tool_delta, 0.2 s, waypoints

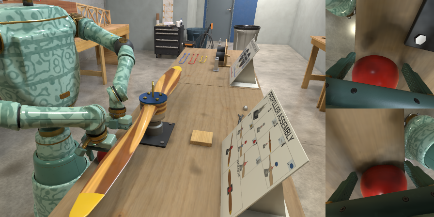R -213 552 685, 5 98 20, -97 0 24, 100. L -186 551 788, -5 98 -20, 97 0 -24, 100. Base. Camera 1433, 0 44 90, 100 0 0

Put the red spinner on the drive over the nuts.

R502500506501501501500 L501500506499500500500
